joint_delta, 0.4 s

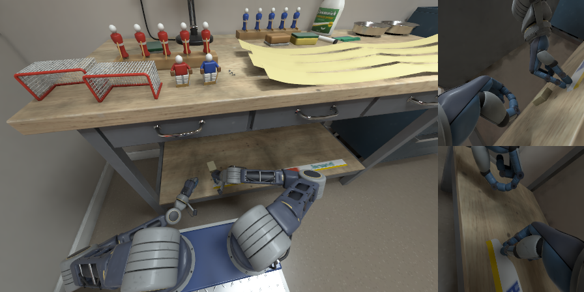R joints 69 106 64 137 -146 57 47, 556 -76 260, 0 0 -100, 82 57 0, 0, tips 13 35 106, 15 46 106, 5 37 54, -8 35 48. L joints 85 118 38 132 -79 -37 -65, 561 35 304, 70 -46 -55, -46 30 -84, 0, tips 14 -34 90, 16 -42 91, 6 -38 53, -8 -36 47. Torso joints 68. Head -10 48. Camera 139 -14 1057, 66 -12 -75, -18 -98 0

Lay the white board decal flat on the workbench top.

R499496504504506502501500t501516494i501482493m500501499r500501499 L500500500500500500500501t504481486i504517486m500500500r500501500
